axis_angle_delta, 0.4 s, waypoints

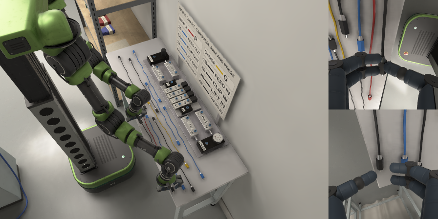R 302 -648 835, 23 -20 -95, 97 -7 24, 20, tips 0 -19 129, 12 18 130, -12 18 131. L 303 -194 836, 21 18 -96, -98 -2 -21, 3, tips 0 9 127, 12 -11 130, -12 -11 131. Base. Camera 108 -947 2105, 24 49 -84, 90 -43 0

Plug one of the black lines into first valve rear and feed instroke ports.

right position: -0.1 0.2 -3.3; rotation: 0.11 0.86 -0.50 12.1; gripper: 1.6; thumb: 0.0 0.1 0.0; index: 0.0 -0.2 0.0; middle: 0.0 -0.2 0.0
left position: 0.0 0.0 0.0; gripper: 0.0; thumb: 0.0 -1.0 -0.6; index: 0.0 1.1 -0.6; middle: 0.0 1.1 -0.6
base: 0.0 0.0 0.0
